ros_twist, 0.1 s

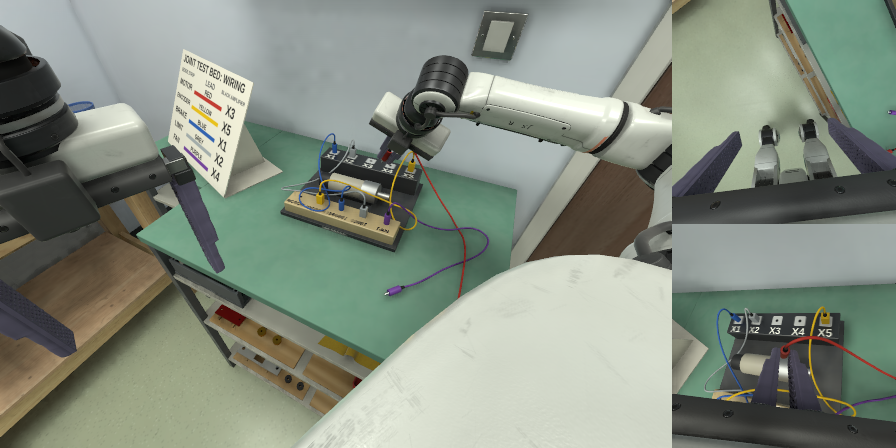R 494 -508 156, 55 -33 -77, -81 -43 -39, 13. L 373 -10 244, 0 0 -100, 0 -100 0, 128. Base. Head -40 44. Camera 133 -53 490, 55 -47 -69, -65 -76 0

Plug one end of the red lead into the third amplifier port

right_twist: {linear: {x: 0.149, y: -0.091, z: -0.065}, angular: {x: -0.45, y: 0.72, z: -0.10}}
right_gripper: {position: 0.000}
left_twist: {linear: {x: 0.000, y: 0.000, z: 0.000}, angular: {x: 0.00, y: 0.00, z: 0.00}}
left_gripper: {position: 0.128}
cmd_vel: {linear: {x: 0.000, y: 0.000}, angular: {z: 0.00}}
head: {pan: 0.00, tilt: 0.00}
